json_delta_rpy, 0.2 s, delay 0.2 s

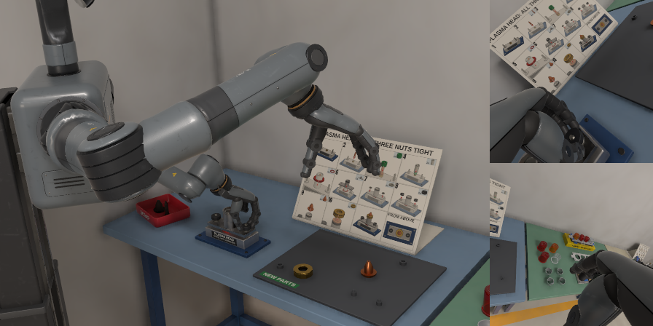R 542 -270 440, 0 0 -100, 100 0 0, 96, tips 17 -13 122, 29 106 123, 6 107 125, -18 107 121. L 440 291 66, 0 0 -100, -93 -38 0, 19, tips 18 -28 123, 25 -64 124, 6 -64 125, -13 -41 58. Camera 230 -1270 853, 13 93 -35, 98 -16 -7

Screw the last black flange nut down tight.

{"left": {"position": {"x": -0.5, "y": 0.3, "z": -0.2}, "rotation": {"roll": 0.2, "pitch": 0.0, "yaw": -6.9}, "grip": 0.05}}
